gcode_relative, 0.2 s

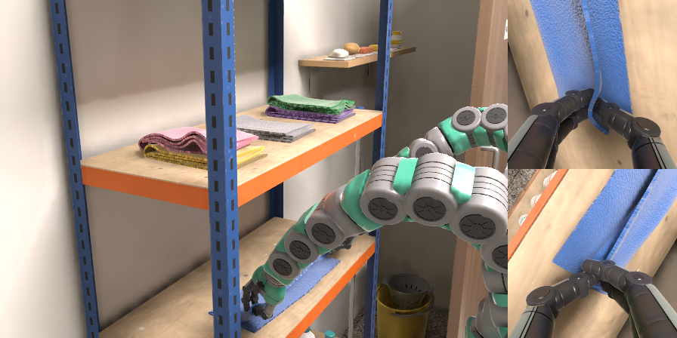R 543 -308 990, 56 19 -81, 68 45 58, 0, tips 0 1 141, 12 -3 142, -12 7 147. L 646 80 989, 49 -33 -81, -67 45 -59, 0, tips 0 6 145, 12 -3 147, -12 -7 148. Camera 246 1157 1671, 33 -90 -28, -94 -34 -1

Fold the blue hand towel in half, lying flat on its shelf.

T1 G91 G1 X0.0 Y0.0 Z0.0 A0.0 B0.0 C0.0 S24.1
T1 M100 (thumb) 0.0 -14.9 2.6
T1 M100 (index) 0.0 9.2 1.9
T1 M100 (middle) 0.0 12.0 1.8
